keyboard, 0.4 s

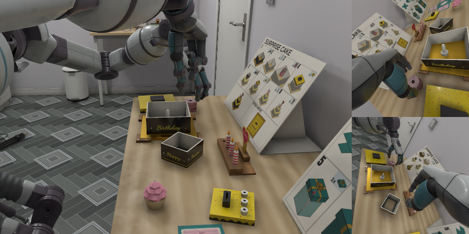R 29 215 743, 0 100 0, 56 0 83, 13, tips 21 35 153, 23 82 155, 9 54 93. L 54 386 1103, 0 100 0, -69 0 72, 70, tips 22 -13 153, 30 -103 155, 6 -103 155. Base. Camera 1239, 0 40 92, 100 0 0

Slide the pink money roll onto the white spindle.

R> x1 L> a1 f15 w1
